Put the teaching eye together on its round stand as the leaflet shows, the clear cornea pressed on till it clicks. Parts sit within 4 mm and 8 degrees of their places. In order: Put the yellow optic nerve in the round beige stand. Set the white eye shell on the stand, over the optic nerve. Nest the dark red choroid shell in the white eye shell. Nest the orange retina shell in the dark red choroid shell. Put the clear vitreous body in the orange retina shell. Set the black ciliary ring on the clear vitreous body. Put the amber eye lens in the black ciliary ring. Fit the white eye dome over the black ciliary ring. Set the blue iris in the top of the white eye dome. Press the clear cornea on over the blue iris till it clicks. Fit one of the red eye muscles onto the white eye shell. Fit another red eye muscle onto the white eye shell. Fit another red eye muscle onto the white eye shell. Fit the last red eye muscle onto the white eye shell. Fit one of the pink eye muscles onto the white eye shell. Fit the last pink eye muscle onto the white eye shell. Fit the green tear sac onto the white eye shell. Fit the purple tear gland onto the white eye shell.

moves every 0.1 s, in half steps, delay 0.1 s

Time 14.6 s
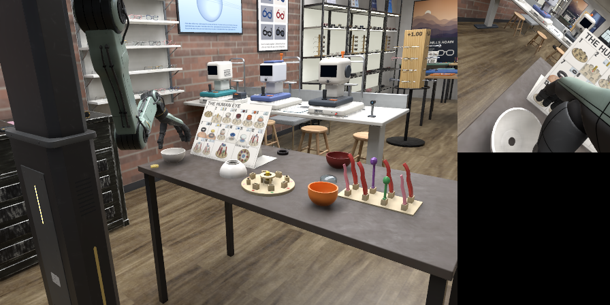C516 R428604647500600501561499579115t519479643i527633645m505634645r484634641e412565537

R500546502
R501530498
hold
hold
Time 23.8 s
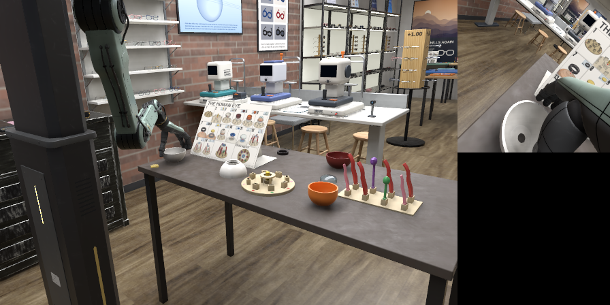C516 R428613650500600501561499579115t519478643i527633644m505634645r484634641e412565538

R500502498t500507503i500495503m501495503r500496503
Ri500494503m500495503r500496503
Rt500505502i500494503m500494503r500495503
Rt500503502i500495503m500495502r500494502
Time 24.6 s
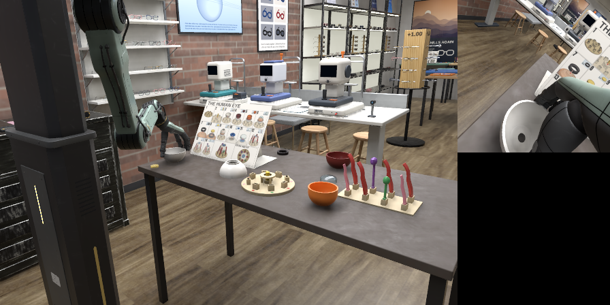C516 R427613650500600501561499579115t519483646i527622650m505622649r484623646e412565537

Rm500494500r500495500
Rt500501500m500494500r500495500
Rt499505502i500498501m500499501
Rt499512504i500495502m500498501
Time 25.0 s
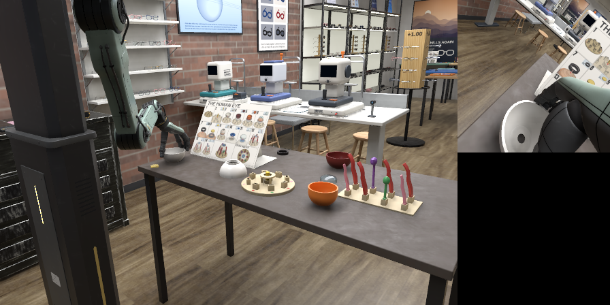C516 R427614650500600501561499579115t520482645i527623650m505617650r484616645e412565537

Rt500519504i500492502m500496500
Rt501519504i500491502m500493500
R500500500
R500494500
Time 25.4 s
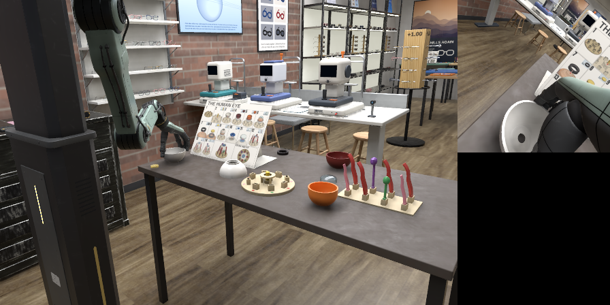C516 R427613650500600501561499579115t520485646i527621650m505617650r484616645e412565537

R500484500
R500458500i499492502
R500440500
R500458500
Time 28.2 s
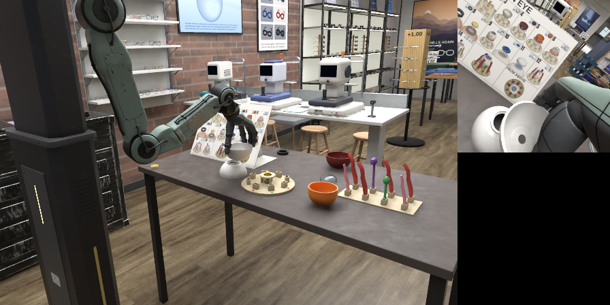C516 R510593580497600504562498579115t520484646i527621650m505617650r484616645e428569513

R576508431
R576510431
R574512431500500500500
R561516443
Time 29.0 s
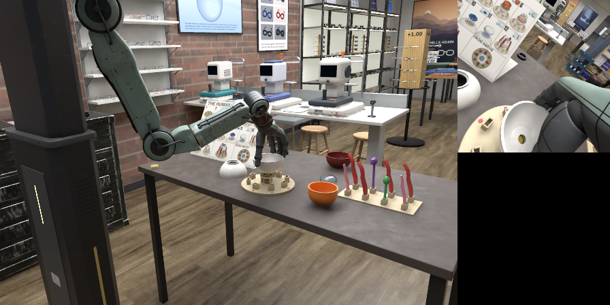C516 R534598559497600505561498579115t520484646i527621650m505617650r484616645e441566511

hold
R500500502
R499502504
R499512502
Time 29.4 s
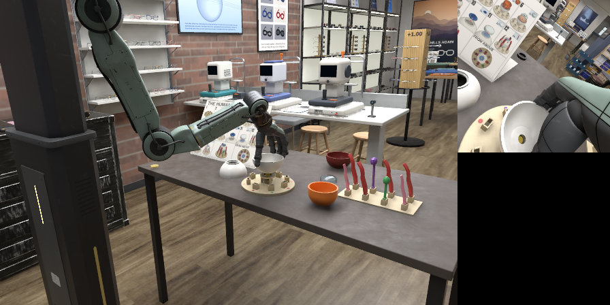C516 R534598560498600504561498579115t520484646i527621650m505617650r484616645e441566511

R498522500
R500516500
hold
hold
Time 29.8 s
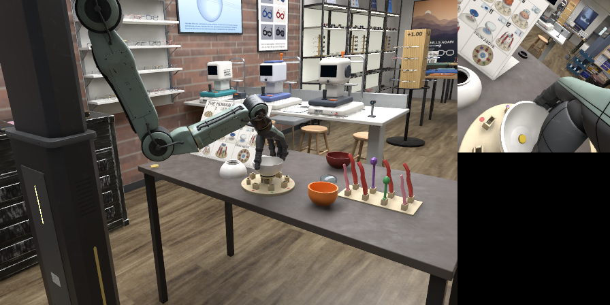C516 R534601560498600504561498579115t520484646i527621650m505617650r484616645e440566511

R500502500t500513503i499495501m501496500
R500506500t500504501i500498500m500499500
Rt500499500i500501500m500501500
Rr500501500
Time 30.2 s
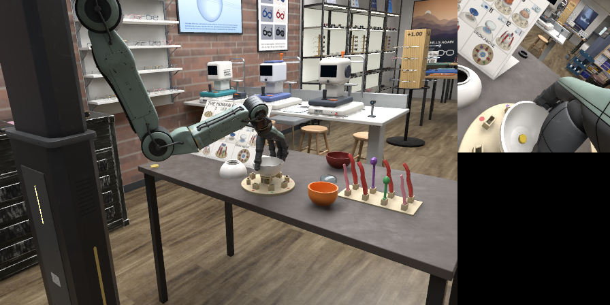C516 R534602560498600504561498579115t520482646i527621650m505617650r484616645e440566511

Ri500502499m500501500r500502500
R500498500t500501500m500502500
R498484500t500499500i500504498m500504500r500504500
R498466500t500497499i500506497m500509499r500508500
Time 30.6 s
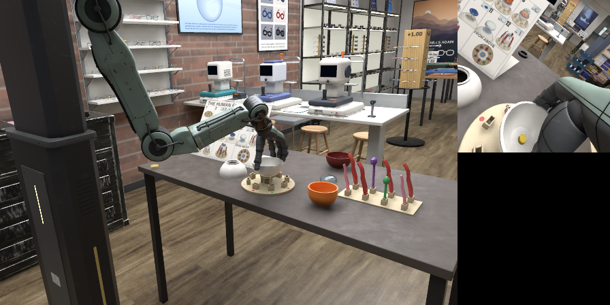C516 R533601560498600504561498579115t520481645i527620651m505620650r484618645e440566511

R500454500t500497498i500518492m500512497r500514497
R500454500i500515492m500510496r500512496
R500472502t500500499i500511494
Rt502501500i500502498
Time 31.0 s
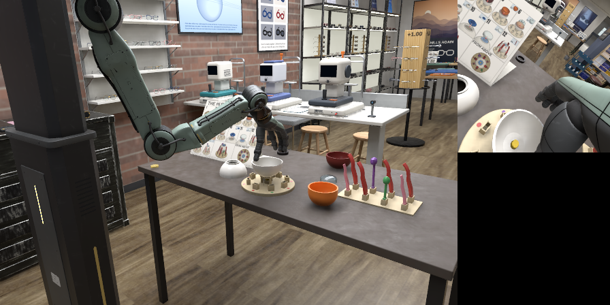C516 R533592560498600504561498579115t520478643i527634644m505632646r484633642e442566511

R500500500t502500500i500499500
Rt502501500i500498501
Rt498501500
R500492500e500492500
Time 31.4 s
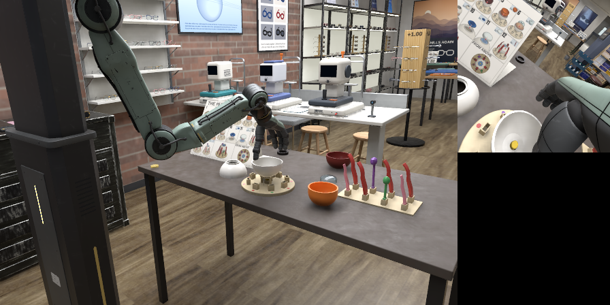C516 R533592560498600504561498579115t522479644i527633645m505633646r484633642e442566511

R500478500e500478500
R500464500e500466500
R500454500e502460500
R500448500e502458501
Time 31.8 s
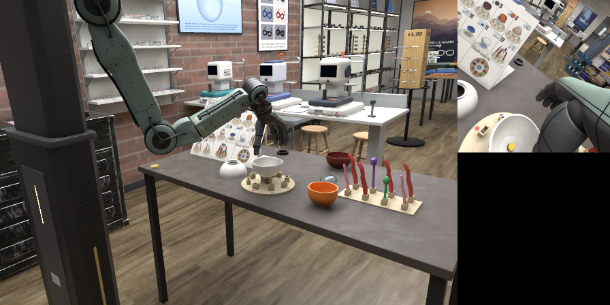C516 R533584560498600504561498579115t519480644i527633645m505633646r484633642e443559511

R500454500e500458500
R500458500e500458500
R500462500e500460500
R500462500e500462500
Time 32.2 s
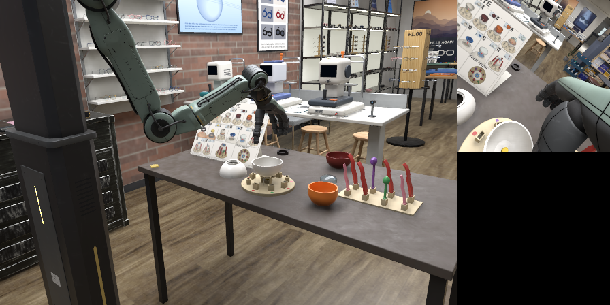C516 R533575560498600504561498579115t519480644i527633645m505633646r484633642e443552511

R500462500e500462500
R500462500e498462500
R500462500e498460500
R500466500e498460499
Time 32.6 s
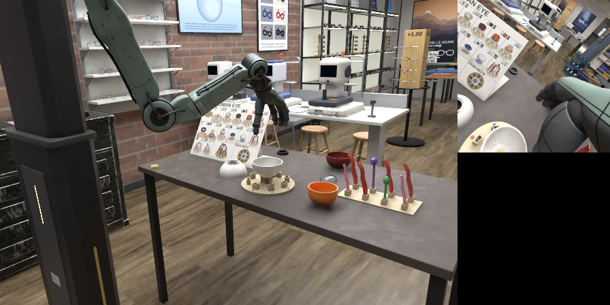C516 R533566560498600504561498579115t519480644i527633645m505633646r484633642e443541511

R500474500e496464499
Re496480499
hold
hold
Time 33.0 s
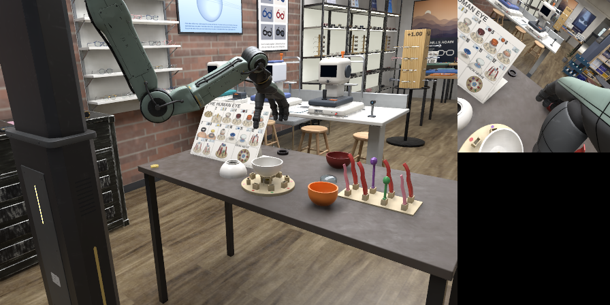C516 R533563560498600504561498579115t519480644i527633645m505633646r484633642e442536511

hold
hold
B502500499
B507500496
B515500491
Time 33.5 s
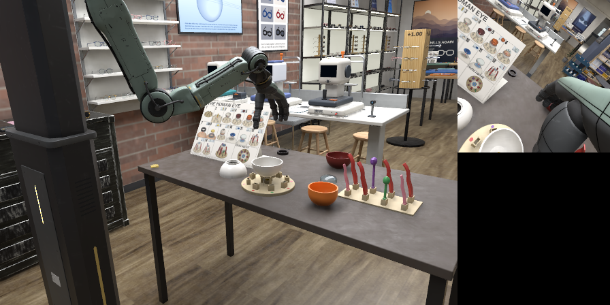C516 R534562560498600504562498579115t519480644i527633645m505633646r484633642e443536512

B524500486
B532499481
B539499477
B546499475
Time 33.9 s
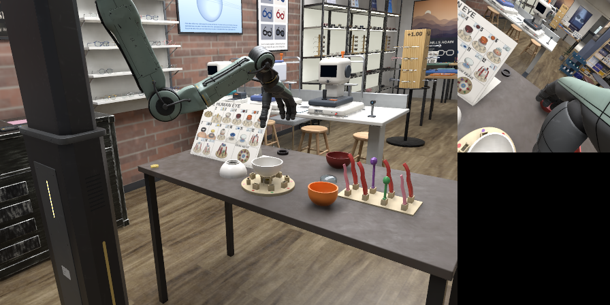C516 R545562562498600505565498576115t519480644i527633645m505633646r484633642e453536520

R502500500 B551499472
B555498468
B558498466
B560498467
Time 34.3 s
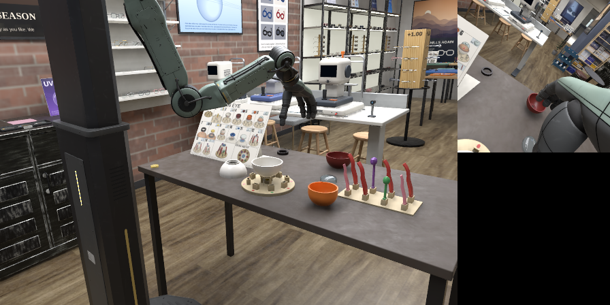C516 R566562566499600505572498569115t519480644i527633645m505633646r484633642e472536533

B560498466
B559498466
B558498468
B555498470
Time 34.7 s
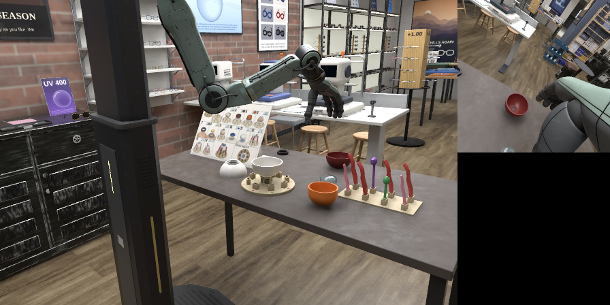C516 R591563568499600505579498561115t519480644i527633645m505633646r484633642e494536545

B550499472
B544499475
B538499478
B531499482
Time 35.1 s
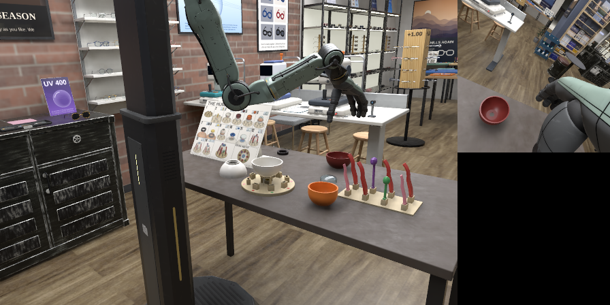C516 R609563569499600505583498555115t519480644i527633645m505633646r484633642e507536552

R496498499 B523499487
B515500493
B506500498
hold
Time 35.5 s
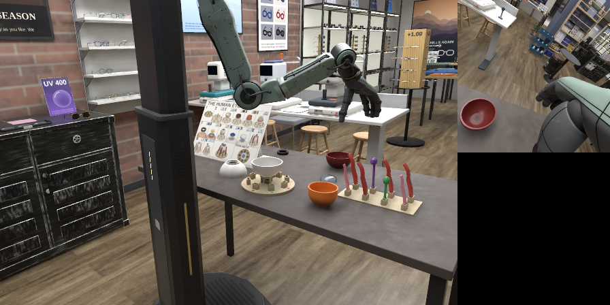C516 R620563568499600505586498551115t519480644i527633645m505633646r484633642e517536555

R496496499
hold
hold
hold
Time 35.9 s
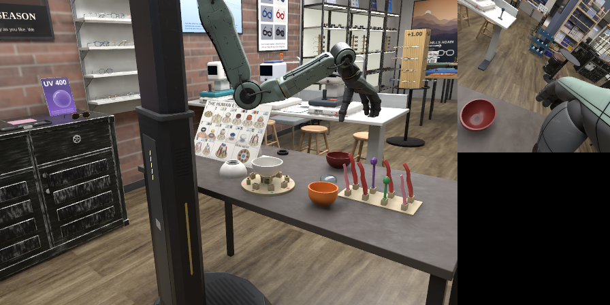C516 R619562568500600505586498551115t519480644i527633645m505633646r484633642e517536556

hold
hold
R495516515500490500500t500502501i500499501m500499501r500499501
R495536532500478500500t500504502i500496502m500496502r500496502
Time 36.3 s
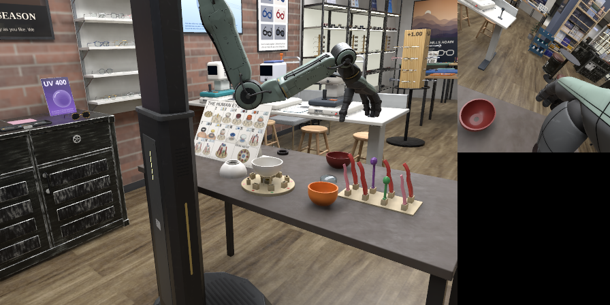C516 R619563568500600505585498552115t519480644i527633645m505633646r484633642e517536556

R497546540500470500500t500508502i500496501m500498500
R498546544500466498500t500501501i500499501m500499501r500499501
R497544542500464498500t500502500i500499500m500499500r500499501
R495540540500464500500t500512502i500493502m500496501
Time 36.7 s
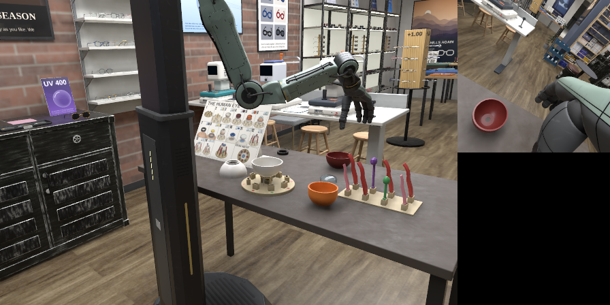C516 R618573577499600504570498571115t519484646i527630646m505630647r484630643e519535557

R497540538500464500500t501500500i501500500m501500500
R497542538500466498500t500506502i500497502m500498501
R497540540500466498500t500513503i500492503m500496501
R497538538500464500500t500495499i500502500m500500501
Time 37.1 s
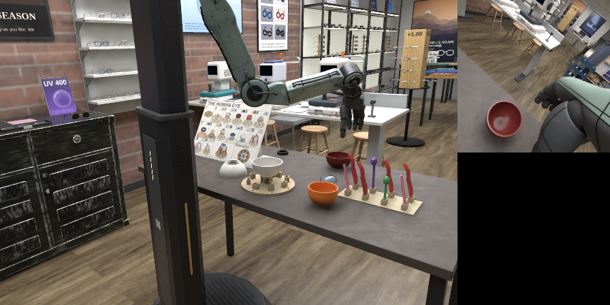C516 R617582586498600503548498588115t520491648i527626648m505628648r484629644e524533559

R497540538500464500500i500505498m500502500
R498540537500466498500i500506498
R498540535500466498500
R496542536500464498500
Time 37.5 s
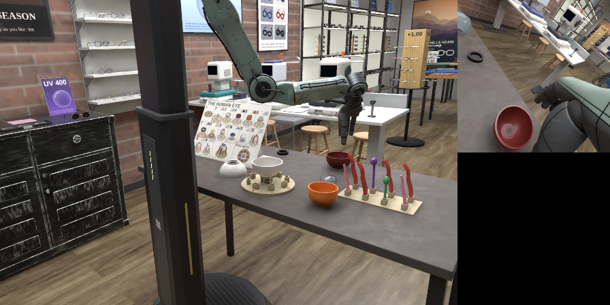C516 R617591594498600501522499598115t520485646i527628647m505629648r484629644e532530561

R498542533500464498500
R499538529500466498500
R498530519501472498500
R498522511501480498500
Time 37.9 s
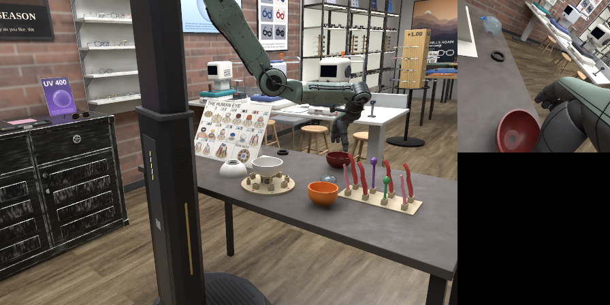C516 R616600601499600500498500600115t520484646i527628647m505629648r484629644e539526564

R499512504500490498500
hold
R498500500500500500500
hold
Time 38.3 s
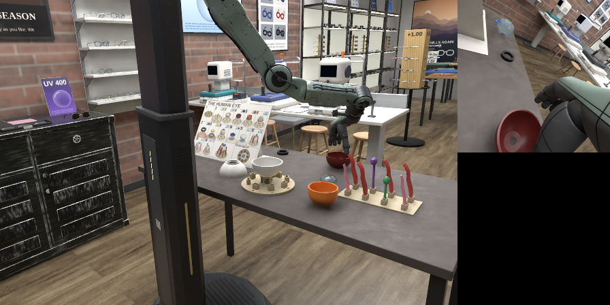C516 R616603602500600501488499599115t520484646i527628647m505629648r484629644e542523565

R500502500
R500512500
R498524500
R496534501
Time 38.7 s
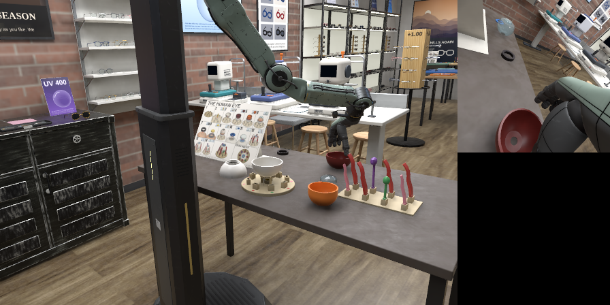C516 R616606602500600501488499599115t520484646i527628647m505629648r484629644e543523565

R499536502
R500522502
R500506500
hold
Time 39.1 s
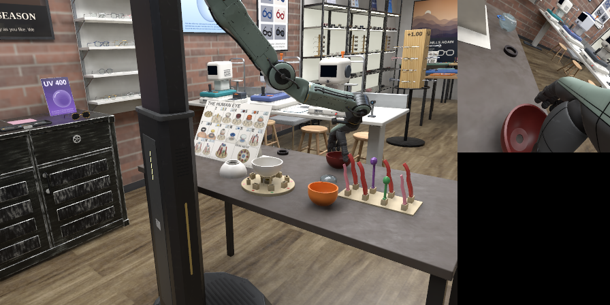C516 R616611602500600501488499599115t520484646i527628647m505629648r484629644e545521565

hold
R500500500t500504502i500496502m500497502r500496501
R502502500t500505502i500495502m500495501r500494501
Rt500505502i500495502m500495501
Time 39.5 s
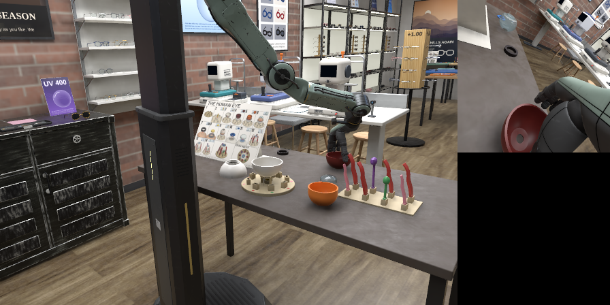C516 R615611602500600501488499599115t520485647i527627648m505627649r484627645e545521565

Rt500504501i500496501m500495500r500496500
Ri500496501m500494501r500494500
Rt500502500i500495500m500494500r500494500
Rt499505500i500496500m500495500r500494500
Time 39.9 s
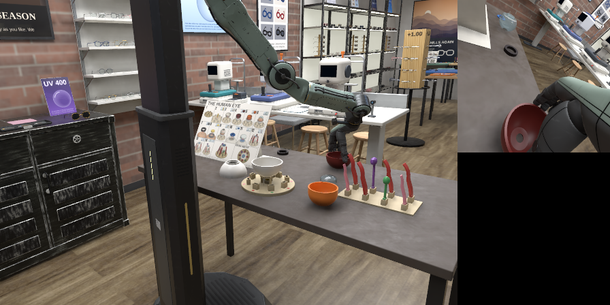C516 R616611602500600501488499599109t520491648i527619650m505619650r484618645e546521565

Rt499507501i500496500m500495500r500494500
Rt500501500i500496500m500499500r500494500
Rt500504501i500499500r500497500
Rt500511502i500497501m500497500
Rt500519502i500494501m500496500
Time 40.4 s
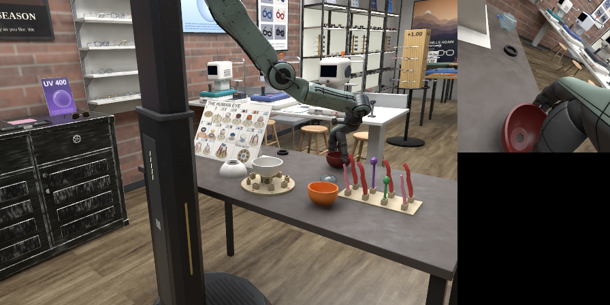C516 R616611602500600501488499599104t520494649i527617650m505617650r484612645e545521565

Rt500519502i500491501m500494500
Ri500490502
Rt500516502m500492501
hold
R500494500
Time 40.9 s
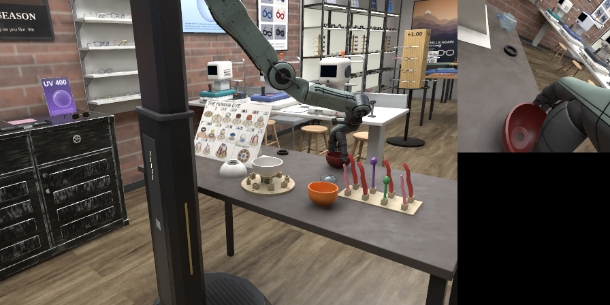C516 R616611602500600501488499599102t520496649i527617650m505618650r484612645e545521565

R500484500
R500458500
R500442500
R500458500
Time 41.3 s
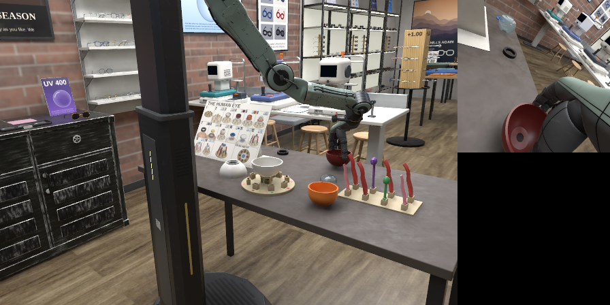C516 R616604602500600501488499599102t519496649i527617651m505617650r484612645e542524565

hold
hold
hold
hold
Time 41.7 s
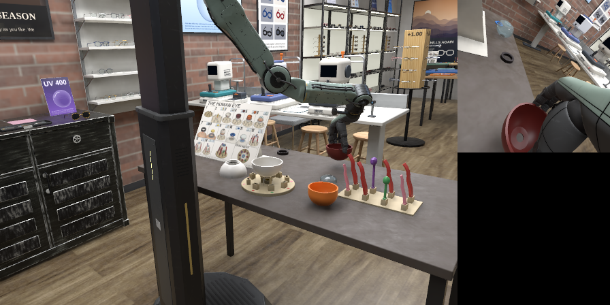C516 R616601602500600501488499599102t519496649i527617651m505617650r484612645e541524565

hold
R478480487500504502500
R461464472500508502500
R448464461499516504500
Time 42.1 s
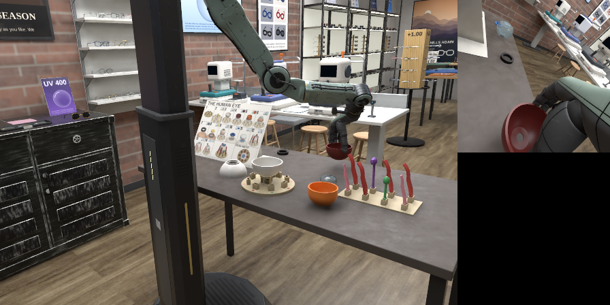C516 R613598600499600501490499599102t519496649i527617651m505617650r484612645e535528563

R442466454499522506500
R438468447500526508500
R432472440500530508500
R427474435500534510500
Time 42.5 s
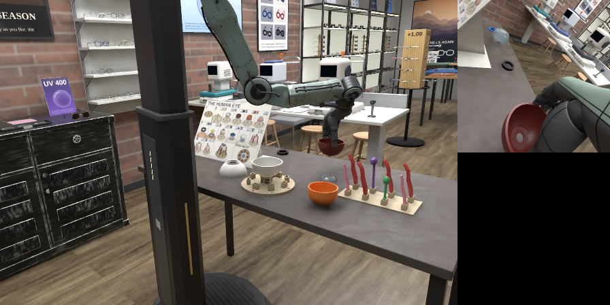C516 R600591589496600501508499600102t519496649i527617651m505617650r484612645e517536559

R425476433502534510500
R423478436502534510500
R420482439502532510500
R418484441500532508500
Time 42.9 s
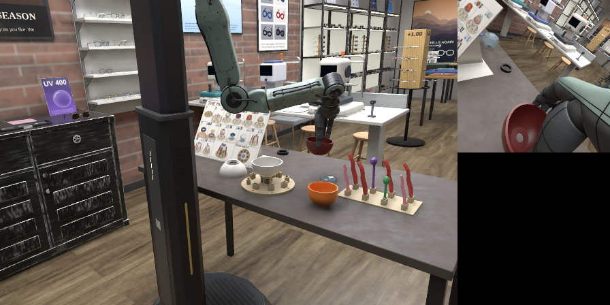C516 R583585575490599505534498594102t519496649i527617651m505617650r484612645e497540557

R417486443499532506500
R413488446501530504500
R406490450501530504500
R402492459498530500500
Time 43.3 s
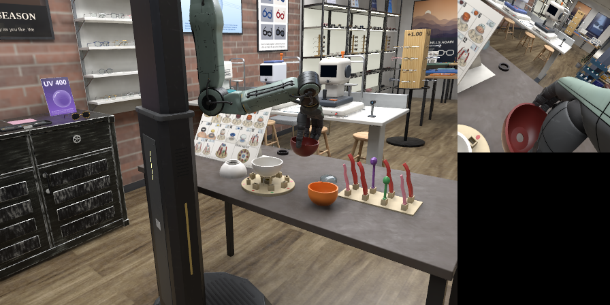C516 R564582563489599510555498583102t519496649i527617651m505617650r484612645e478541563

R401496470494528499500
R404500485491526496500
R414506500488524493500t501517502i499490501m501493500
R424514508488522493500
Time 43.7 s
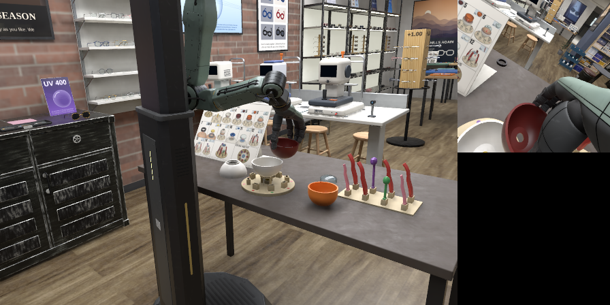C516 R544582557495600508572498569102t519496649i527617651m505617650r484612645e457535581

R441526512488518494500
R462538513490512494500
R481546508493506497500
R494542501
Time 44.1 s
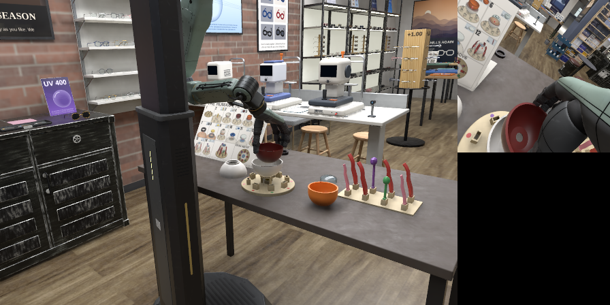C516 R533587559501600502579498561102t520496649i527616650m505617650r484612645e448528593

R500524500
hold
hold
hold
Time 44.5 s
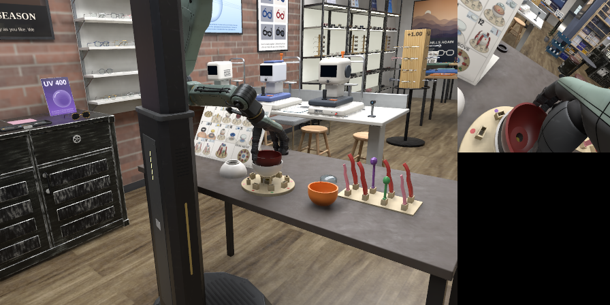C516 R533593559500600501580499560102t520496649i527616650m505617650r484612645e447528593

hold
R501500498
R503500495
R501506496
